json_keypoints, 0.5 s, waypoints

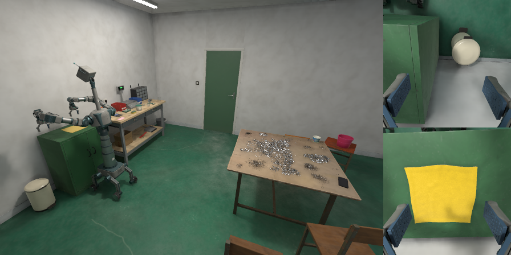R 452 28 1132, 0 0 -100, 0 100 0, 96. L 393 468 1097, 0 -1 -100, 0 100 -1, 96. Base. Camera -1896 1628 1958, 33 -86 -39, -93 -36 1
{"right": {"points": [452.0, 28.6, 1252.0, 451.7, -29.8, 1132.2, 451.7, 86.2, 1131.8]}, "left": {"points": [393.6, 468.8, 1216.9, 393.2, 526.2, 1096.6, 393.6, 410.2, 1097.2]}, "base": [0.0, 0.0, 0.000]}

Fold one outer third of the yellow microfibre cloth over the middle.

{"right": {"points": [454.4, -33.6, 1203.1, 433.8, -69.3, 1083.3, 474.1, 1.0, 1082.9]}, "left": {"points": [393.3, 468.6, 1217.1, 392.9, 492.6, 1097.0, 393.1, 442.8, 1097.3]}, "base": [0.0, 0.3, 0.000]}
